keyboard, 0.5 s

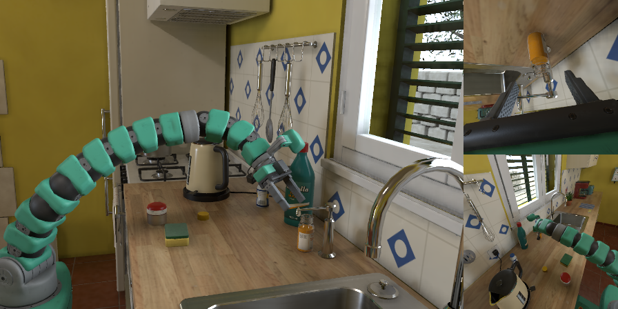R 179 365 1061, 57 70 -43, 59 0 81, 79. Camera 496, 1 22 98, 100 -3 0

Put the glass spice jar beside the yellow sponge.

> d27 f52 s17
